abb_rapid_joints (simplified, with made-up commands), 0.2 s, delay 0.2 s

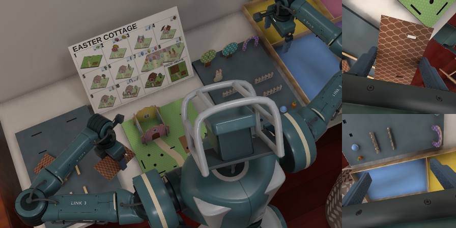R joints 108 70 -96 91 -83 101 -68, 450 -420 246, 0 0 -100, 100 0 0, 110. L joints 104 72 -106 132 -82 87 -6, 306 263 146, -12 -3 -99, -90 -41 12, 78. Torso joints 380. Base. Camera -360 291 1614, 45 -16 -88, -41 -91 -4
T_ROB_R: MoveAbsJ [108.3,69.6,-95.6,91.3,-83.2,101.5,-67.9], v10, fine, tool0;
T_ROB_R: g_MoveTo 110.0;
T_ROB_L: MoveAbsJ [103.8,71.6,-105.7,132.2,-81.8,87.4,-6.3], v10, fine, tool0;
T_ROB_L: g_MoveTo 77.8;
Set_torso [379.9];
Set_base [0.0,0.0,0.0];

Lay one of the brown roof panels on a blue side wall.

T_ROB_R: MoveAbsJ [108.3,69.6,-95.6,91.3,-83.1,101.5,-68.0], v10, fine, tool0;
T_ROB_L: MoveAbsJ [102.6,55.1,-102.9,123.1,-73.8,90.4,-25.3], v400, fine, tool0;
T_ROB_L: g_MoveTo 68.1;
Set_base [0.1,0.0,0.0];
